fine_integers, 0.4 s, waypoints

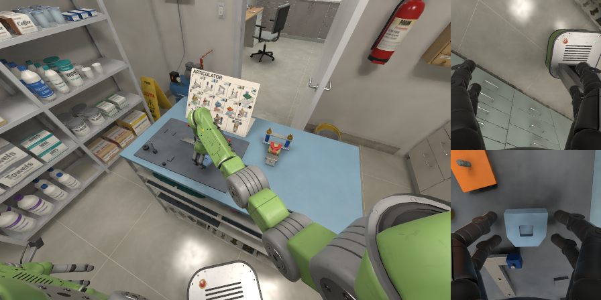R 600 -4 47, 0 0 -100, -70 72 0, 73, tips 19 -45 147, 18 45 146, -18 44 146, -18 -45 147. L 203 463 86, 0 0 -100, 0 -100 0, 126, tips 18 74 147, 18 -74 147, -18 -74 147, -18 74 147. Base. Head -10 50. Camera 109 -12 701, 63 -11 -77, -17 -98 0
59953,-396,4744,11811,-29069,12,7330,1868,-4467,14667,1842,4463,14638,-1842,4440,14627,-1842,-4467,14651,20258,46290,8576,31399,1,-32,12610,1842,7400,14657,1842,-7408,14653,-1842,-7408,14653,-1842,7408,14653,0,0,0,-1738,8774

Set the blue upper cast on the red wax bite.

59860,-327,3606,11808,-29066,10,7301,1867,-4329,14668,1842,4329,14638,-1842,4305,14628,-1842,-4333,14651,20232,46282,8583,31398,2,-31,12610,1842,7402,14656,1842,-7410,14652,-1842,-7410,14652,-1842,7410,14652,-2,-2,2,-1733,8774
